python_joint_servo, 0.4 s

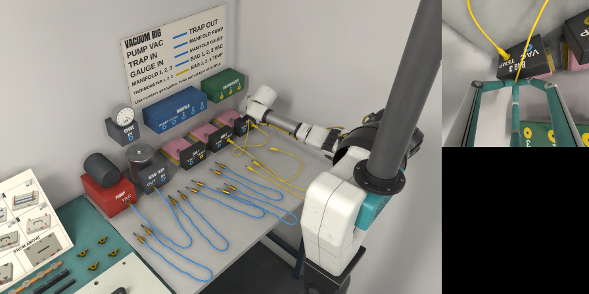R joints 30 35 -21 66 8 -54 -13, 736 -604 94, 58 -41 -71, 79 51 35, 0, tips 0 -7 197, 6 4 197, -4 3 197. Torso joints 533. Base. Camera -149 555 1101, 51 -57 -64, -74 -67 0
arm.servo_j([0.525, 0.614, -0.359, 1.153, 0.146, -0.950, -0.221])
arm.gripper.move(0.000)
arm.move_thumb(0.000, -0.007, 0.197)
arm.move_index(0.006, 0.004, 0.197)
arm.move_middle(-0.004, 0.003, 0.197)
torso.move(0.533)
base.move(0.000, 0.000, 0.000)

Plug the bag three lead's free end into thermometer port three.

arm.servo_j([0.517, 0.640, -0.342, 1.240, 0.167, -1.023, -0.230])
arm.move_thumb(0.000, -0.007, 0.198)
arm.move_index(0.005, 0.003, 0.197)
arm.move_middle(-0.005, 0.004, 0.198)
